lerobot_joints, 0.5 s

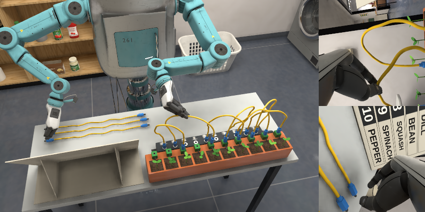R joints 46 78 -83 123 1 -71 64, 390 -452 51, 3 -57 -82, 100 2 2, 12, tips 15 28 124, 15 66 125, 6 44 74. L joints 69 20 -84 107 -14 -101 33, 566 113 235, 55 67 -50, -83 45 -32, 0, tips 16 -38 125, 17 -52 126, 6 -45 63. Torso joints 332. Base. Camera 1203 -108 987, -68 13 -72, 20 98 -1
{"right_j1.pos": 46.1, "right_j2.pos": 78.2, "right_j3.pos": -83.4, "right_j4.pos": 122.7, "right_j5.pos": 1.4, "right_j6.pos": -70.8, "right_j7.pos": 63.9, "right_grip.pos": 12, "right_thumb_x.pos": 15.2, "right_thumb_y.pos": 28.0, "right_thumb_z.pos": 124.3, "right_index_x.pos": 15.0, "right_index_y.pos": 65.5, "right_index_z.pos": 125.4, "right_middle_x.pos": 6.3, "right_middle_y.pos": 43.6, "right_middle_z.pos": 74.1, "left_j1.pos": 69.4, "left_j2.pos": 19.6, "left_j3.pos": -83.6, "left_j4.pos": 107.1, "left_j5.pos": -13.6, "left_j6.pos": -101.1, "left_j7.pos": 32.5, "left_grip.pos": 0, "left_thumb_x.pos": 15.6, "left_thumb_y.pos": -37.6, "left_thumb_z.pos": 124.8, "left_index_x.pos": 16.5, "left_index_y.pos": -51.6, "left_index_z.pos": 125.7, "left_middle_x.pos": 6.3, "left_middle_y.pos": -44.8, "left_middle_z.pos": 62.9, "t1.pos": 332.1, "forward.pos": 0.0, "left.pos": 0.0, "turn_left.pos": 0.0}

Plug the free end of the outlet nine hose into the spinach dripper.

{"right_j1.pos": 46.1, "right_j2.pos": 78.2, "right_j3.pos": -83.4, "right_j4.pos": 122.7, "right_j5.pos": 1.4, "right_j6.pos": -70.8, "right_j7.pos": 63.9, "right_grip.pos": 12, "right_thumb_x.pos": 15.2, "right_thumb_y.pos": 28.2, "right_thumb_z.pos": 124.3, "right_index_x.pos": 14.8, "right_index_y.pos": 65.2, "right_index_z.pos": 125.4, "right_middle_x.pos": 6.3, "right_middle_y.pos": 43.7, "right_middle_z.pos": 74.6, "left_j1.pos": 70.6, "left_j2.pos": 21.6, "left_j3.pos": -82.0, "left_j4.pos": 108.7, "left_j5.pos": -12.0, "left_j6.pos": -100.5, "left_j7.pos": 31.1, "left_grip.pos": 0, "left_thumb_x.pos": 20.2, "left_thumb_y.pos": -77.9, "left_thumb_z.pos": 102.0, "left_index_x.pos": 25.3, "left_index_y.pos": -12.2, "left_index_z.pos": 100.1, "left_middle_x.pos": 6.3, "left_middle_y.pos": -44.1, "left_middle_z.pos": 63.4, "t1.pos": 332.1, "forward.pos": 0.0, "left.pos": 0.1, "turn_left.pos": 0.0}
